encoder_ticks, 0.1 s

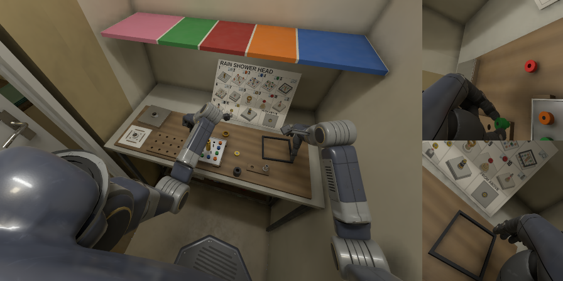R joints 21 39 -42 91 18 -84 15, 569 -117 167, 0 0 -100, 98 20 0, 96, tips 15 -12 123, 21 106 124, 4 106 125, -13 107 122, -28 104 102. L joints 0 30 -2 76 -38 -90 35, 539 317 84, -24 25 -94, -71 -70 0, 5, tips 15 -31 124, 16 -58 126, 7 -45 63, -10 -43 56, -22 -41 51. Torso joints 655. Camera 103 29 689, 56 24 -80, 39 -92 0
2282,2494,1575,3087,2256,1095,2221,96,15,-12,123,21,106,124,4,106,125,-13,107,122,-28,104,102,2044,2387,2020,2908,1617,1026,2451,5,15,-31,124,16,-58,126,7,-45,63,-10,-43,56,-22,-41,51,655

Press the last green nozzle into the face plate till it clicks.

2282,2494,1575,3087,2256,1095,2221,96,15,-12,123,21,106,124,4,106,125,-13,107,122,-28,104,102,1996,2414,2009,2872,1612,996,2501,0,16,-41,121,18,-48,122,7,-44,63,-11,-43,56,-21,-41,52,655
